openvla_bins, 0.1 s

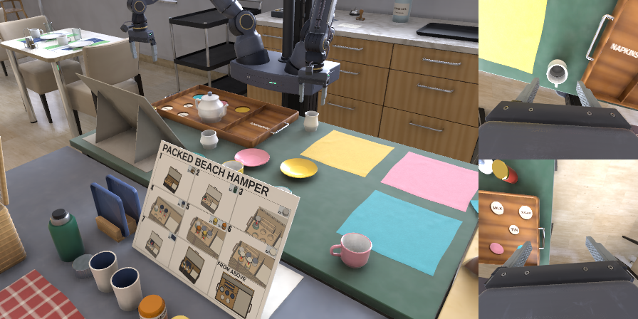R -433 -469 1776, 3 86 51, -87 -22 43, 110. L 286 -232 1520, 3 86 51, -89 -21 41, 75. Base. Camera 711, -3 -86 -51

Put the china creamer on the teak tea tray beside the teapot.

128 128 128 128 128 128 255 128 133 131 128 128 128 182 128 128 128
